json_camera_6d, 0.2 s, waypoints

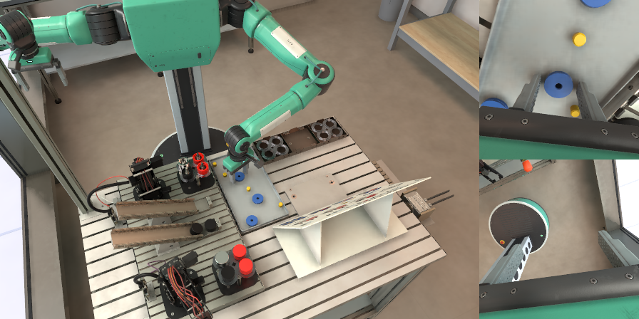R -633 -246 1173, 1 61 79, -98 17 -13, 110. L -2 60 1363, 2 62 79, -74 54 -40, 53. Base. Camera 1926, -1 -62 -78
{"right": {"position": [-0.633, -0.246, 1.173], "rotation": [0.212, 0.771, -0.601, -0.977, 0.170, -0.126], "gripper": 0.110}, "left": {"position": [-0.002, 0.060, 1.363], "rotation": [0.671, 0.575, -0.469, -0.741, 0.537, -0.402], "gripper": 0.053}, "base": [0.000, 0.000, 0.000]}

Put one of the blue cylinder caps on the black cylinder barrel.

{"right": {"position": [-0.633, -0.246, 1.173], "rotation": [0.211, 0.771, -0.600, -0.977, 0.170, -0.126], "gripper": 0.110}, "left": {"position": [-0.002, 0.060, 1.362], "rotation": [0.672, 0.573, -0.469, -0.740, 0.537, -0.404], "gripper": 0.028}, "base": [0.000, 0.000, 0.000]}
